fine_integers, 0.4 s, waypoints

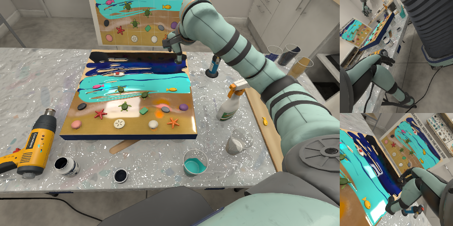R 539 -256 251, 1 0 -100, 100 -8 1, 31, tips 12 10 91, 13 70 92, 5 36 62. L 271 518 101, -7 -3 -100, -41 91 0, 81, tips 13 16 100, 18 -95 101, 3 -95 102. Base. Head -25 50. Camera 118 -31 611, 49 -27 -83, -42 -91 5
53853,-25554,25108,23099,21264,140,3083,1231,954,9105,1265,6961,9183,528,3632,6193,27051,51806,10076,6433,-29998,255,8060,1312,1624,10007,1773,-9511,10101,341,-9512,10248,0,0,0,-4350,8739

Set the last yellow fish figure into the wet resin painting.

48865,-41334,26174,26455,16857,35,3063,1225,950,9101,1260,6975,9186,530,3634,6134,27044,51787,10089,6433,-29992,253,8060,1284,1672,9985,1805,-9500,10136,341,-9515,10243,-2,-4,-2,-4325,8729
